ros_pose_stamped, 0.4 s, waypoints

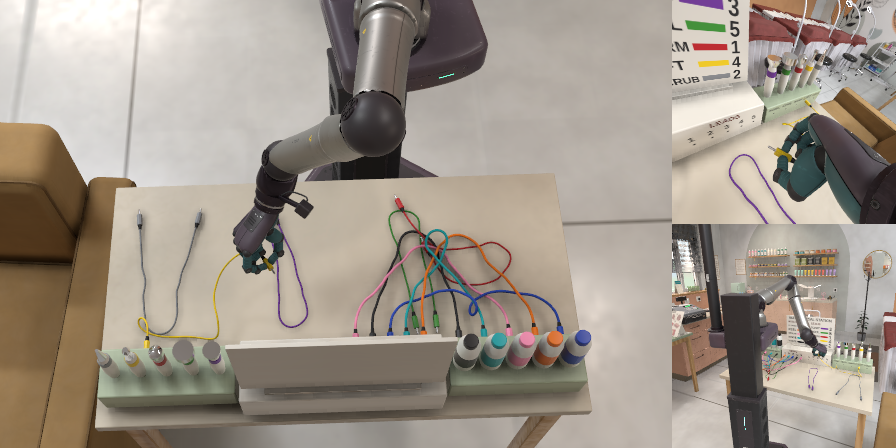R 362 -319 937, 31 14 -94, 41 -91 0, 0, tips 19 35 106, 19 55 108, 6 45 63, -10 43 56, -22 42 51. Base. Camera 1097 -319 2581, -44 8 -90, 22 98 -1
pose: {position: {x: 0.3616, y: -0.3188, z: 0.9371}, orientation: {x: -0.963, y: -0.205, z: -0.170, w: 0.037}}
gripper: {position: 0.0000}
thumb: {thumb_x: 0.0185, thumb_y: 0.0352, thumb_z: 0.1059}
index: {index_x: 0.0187, index_y: 0.0548, index_z: 0.1082}
middle: {middle_x: 0.0063, middle_y: 0.0447, middle_z: 0.0629}
ring: {ring_x: -0.0101, ring_y: 0.0434, ring_z: 0.0557}
little: {little_x: -0.0219, little_y: 0.0418, little_z: 0.0511}
base: {forward: 0.0000, left: 0.0000, turn_left: 0.000}

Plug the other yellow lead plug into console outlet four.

pose: {position: {x: 0.4282, y: -0.3269, z: 0.8708}, orientation: {x: -0.981, y: 0.042, z: -0.187, w: -0.011}}
thumb: {thumb_x: 0.0209, thumb_y: 0.0555, thumb_z: 0.0929}
index: {index_x: 0.0238, index_y: 0.0346, index_z: 0.0930}
ring: {ring_x: -0.0104, ring_y: 0.0428, ring_z: 0.0558}
little: {little_x: -0.0213, little_y: 0.0413, little_z: 0.0515}
base: {forward: 0.0000, left: -0.0001, turn_left: 0.000}
